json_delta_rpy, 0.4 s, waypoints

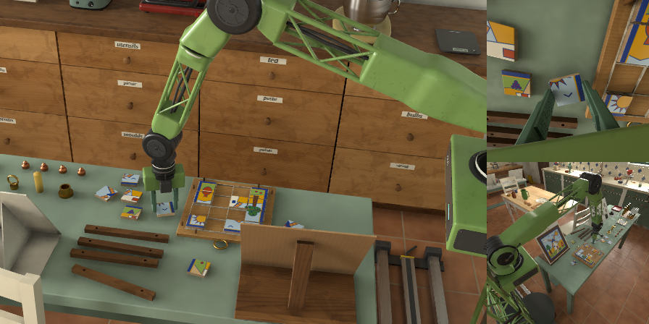R 912 -29 30, 0 0 -100, -89 -46 0, 49. Base. Camera 410 1330 1262, 16 -79 -59, -97 -24 5

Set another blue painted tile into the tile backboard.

{"arm": {"position": {"x": 0.1, "y": -0.9, "z": 16.3}, "grip": 0.42}, "base": {"forward": 0.0, "left": 0.2, "turn_left": 0.0}}
